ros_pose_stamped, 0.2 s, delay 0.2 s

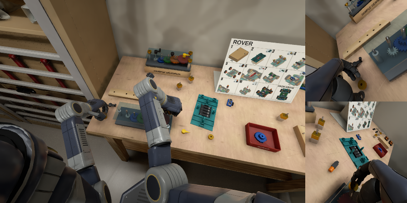R 474 7 82, 0 0 -100, 34 -94 0, 17, tips 15 30 124, 24 63 125, 6 61 124, -10 43 56, -22 42 51. L 412 346 33, 0 0 -100, -100 1 0, 34, tips 15 -23 125, 24 -71 125, 6 -72 126, -10 -40 66, -21 -39 60. Base. Head 12 55. Camera 102 16 685, 56 12 -82, 21 -98 0
right_pose: {position: {x: 0.4735, y: 0.0065, z: 0.0818}, orientation: {x: 0.985, y: 0.170, z: 0.001, w: 0.002}}
right_gripper: {position: 0.0168}
right_thumb: {thumb_x: 0.0148, thumb_y: 0.0300, thumb_z: 0.1240}
right_index: {index_x: 0.0236, index_y: 0.0627, index_z: 0.1252}
right_middle: {middle_x: 0.0056, middle_y: 0.0609, middle_z: 0.1245}
right_ring: {ring_x: -0.0104, ring_y: 0.0431, ring_z: 0.0560}
right_little: {little_x: -0.0218, little_y: 0.0417, little_z: 0.0511}
left_pose: {position: {x: 0.4117, y: 0.3458, z: 0.0333}, orientation: {x: -0.705, y: 0.710, z: 0.000, w: 0.002}}
left_gripper: {position: 0.0337}
left_thumb: {thumb_x: 0.0150, thumb_y: -0.0226, thumb_z: 0.1247}
left_index: {index_x: 0.0242, index_y: -0.0712, index_z: 0.1253}
left_middle: {middle_x: 0.0060, middle_y: -0.0715, middle_z: 0.1255}
left_ring: {ring_x: -0.0096, ring_y: -0.0400, ring_z: 0.0657}
left_little: {little_x: -0.0214, little_y: -0.0386, little_z: 0.0599}
base: {forward: 0.0000, left: 0.0000, turn_left: 0.000}
head: {pan: 0.209, tilt: 0.961}

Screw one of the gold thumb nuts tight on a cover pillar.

right_pose: {position: {x: 0.4753, y: 0.0077, z: 0.0823}, orientation: {x: 0.985, y: 0.174, z: 0.000, w: 0.002}}
right_gripper: {position: 0.0235}
right_thumb: {thumb_x: 0.0152, thumb_y: 0.0263, thumb_z: 0.1242}
right_index: {index_x: 0.0232, index_y: 0.0672, index_z: 0.1255}
right_middle: {middle_x: 0.0060, middle_y: 0.0650, middle_z: 0.1249}
right_ring: {ring_x: -0.0105, ring_y: 0.0434, ring_z: 0.0558}
right_little: {little_x: -0.0213, little_y: 0.0416, little_z: 0.0512}
left_pose: {position: {x: 0.4121, y: 0.3460, z: 0.0330}, orientation: {x: -0.705, y: 0.710, z: 0.001, w: 0.002}}
left_gripper: {position: 0.0339}
left_thumb: {thumb_x: 0.0151, thumb_y: -0.0227, thumb_z: 0.1247}
left_index: {index_x: 0.0242, index_y: -0.0713, index_z: 0.1253}
left_middle: {middle_x: 0.0060, middle_y: -0.0713, middle_z: 0.1257}
left_ring: {ring_x: -0.0096, ring_y: -0.0400, ring_z: 0.0658}
left_little: {little_x: -0.0213, little_y: -0.0386, little_z: 0.0600}
base: {forward: 0.0001, left: 0.0000, turn_left: 0.000}
head: {pan: 0.208, tilt: 0.959}
